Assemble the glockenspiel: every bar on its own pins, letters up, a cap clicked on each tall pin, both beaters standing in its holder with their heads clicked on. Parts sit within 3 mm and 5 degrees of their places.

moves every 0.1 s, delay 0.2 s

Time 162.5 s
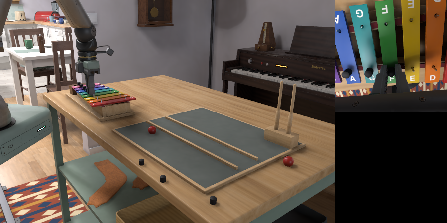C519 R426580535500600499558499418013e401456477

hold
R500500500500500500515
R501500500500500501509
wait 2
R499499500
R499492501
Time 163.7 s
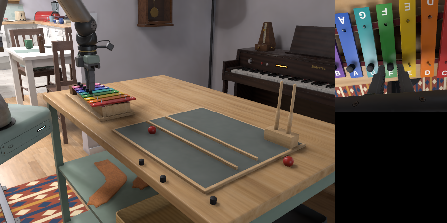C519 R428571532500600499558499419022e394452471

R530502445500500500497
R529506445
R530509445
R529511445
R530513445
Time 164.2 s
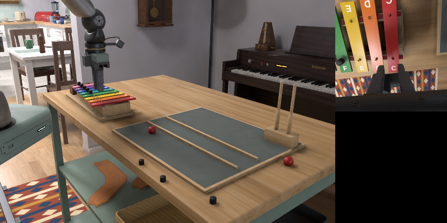C519 R443570503500600499558500419024e391450462

R531513445
R530513446
R527512447
R527512446
R527513443
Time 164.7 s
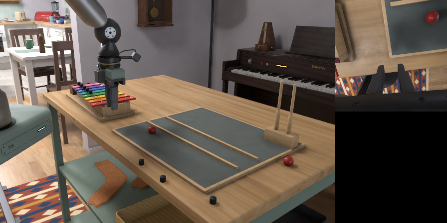C519 R460577473500600499558500419024e402454452

R527514442
R527514443
R527513447
R527513451
R523510461
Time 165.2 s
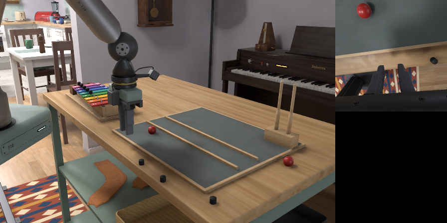C519 R476585442499600499558500419024e414462438

R517506472
R510502486
R504501496
hold
hold
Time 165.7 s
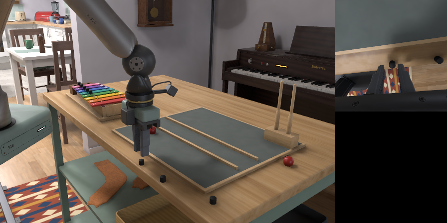C519 R486588426500600499558500419024e420468431

R498506500500501500500
R497513499
R499516499
R500514499
R500509500
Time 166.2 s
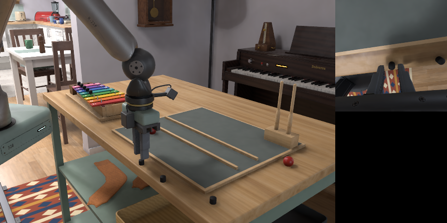C519 R485592425500600499557499418024e422470430

R500505500500500499476
R500502500
hold
hold
hold
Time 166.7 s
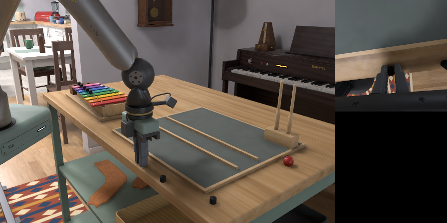C519 R485596425501600499557499418013e423471430

hold
R500493500
R499485501
R495477507
R490472517
R483473532
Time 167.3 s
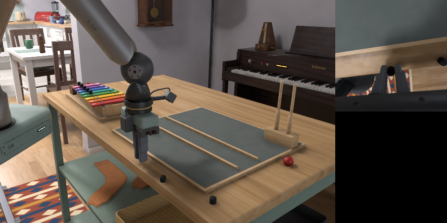C519 R484590427501600499557499418013e420467431

R477478544500500501500
R474484551
R474488553
R474491554
R473492553
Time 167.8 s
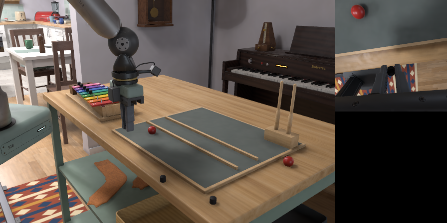C519 R471579450501600499557499418013e407457445

R473493551
R472494551
R472496552
R471496554
R471497555
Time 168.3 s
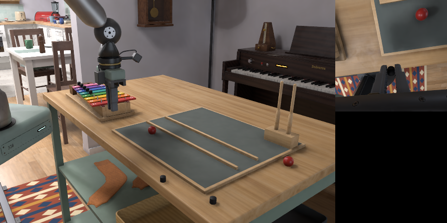C519 R456575479501600499557499418013e396452456

R471498555
R472497554
R473494554
R474496553
R476500549
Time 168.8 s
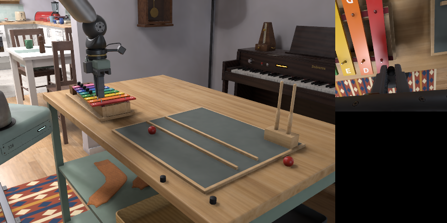C519 R439573510501600499557499418013e392451465

R482504537
R489507523
R495505511
hold
hold
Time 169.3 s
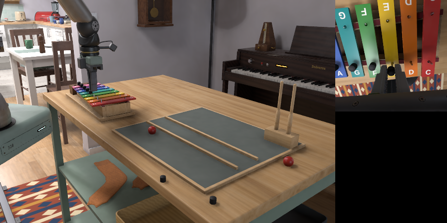C519 R430575527500600499557499418013e396453472

hold
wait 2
R501502499
R501503497
R501504496
R501503497
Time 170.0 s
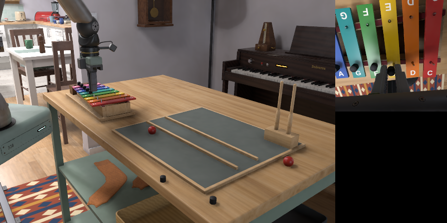C519 R431575527500600499557499418013e397453472

R501503499
R501504499
R500505499
R500505500
R500506500
